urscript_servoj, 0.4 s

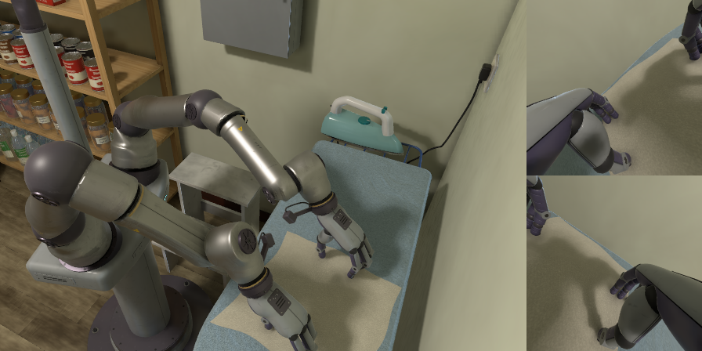R joints 8 25 118 -100 28 103, 565 -355 896, -1 -2 -100, 89 -45 0, 64, tips 17 11 137, 26 91 138, 5 92 138, -16 93 134. L joints -36 68 53 -35 37 26, 668 -157 895, 2 2 -100, -89 46 -1, 65, tips 16 -11 137, 26 -92 138, 5 -92 138, -16 -92 133. Camera 564 -734 1670, -10 74 -67, 99 15 2
servoj([0.1379, 0.4295, 2.0598, -1.7516, 0.4913, 1.7946]) # right
rq_move(99) # right
set_thumb([0.017, 0.011, 0.137]) # right
set_index([0.026, 0.091, 0.138]) # right
set_middle([0.005, 0.092, 0.138]) # right
set_ring([-0.016, 0.093, 0.134]) # right
servoj([-0.6241, 1.1931, 0.9182, -0.6031, 0.6461, 0.4537]) # left
rq_move(98) # left
set_thumb([0.016, -0.011, 0.137]) # left
set_index([0.026, -0.092, 0.138]) # left
set_middle([0.005, -0.092, 0.138]) # left
set_ring([-0.016, -0.092, 0.133]) # left

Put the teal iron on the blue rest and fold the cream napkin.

servoj([0.1443, 0.4360, 2.0628, -1.7735, 0.4893, 1.8141]) # right
rq_move(97) # right
set_thumb([0.017, 0.010, 0.138]) # right
set_index([0.026, 0.092, 0.138]) # right
servoj([-0.6213, 1.1974, 0.9260, -0.6096, 0.6360, 0.4606]) # left
rq_move(148) # left
set_thumb([0.018, -0.026, 0.137]) # left
set_index([0.025, -0.081, 0.138]) # left
set_middle([0.005, -0.081, 0.138]) # left
set_ring([-0.015, -0.081, 0.133]) # left
